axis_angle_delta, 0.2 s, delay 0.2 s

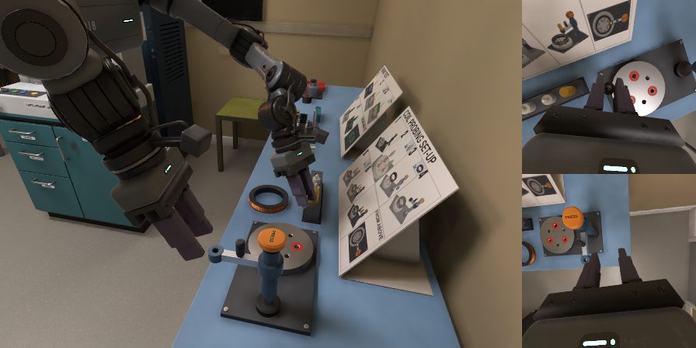R 427 -381 241, 44 5 -90, 10 -99 0, 35. L 565 -74 115, 43 -26 -86, -52 -85 0, 20. Base. Camera 569 -659 532, -16 84 -52, 98 21 3

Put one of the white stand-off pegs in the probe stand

right position: 0.0 0.0 0.0
left position: -0.1 -7.5 -2.8; rotation: -0.01 0.00 -1.00 5.7; gripper: 0.9
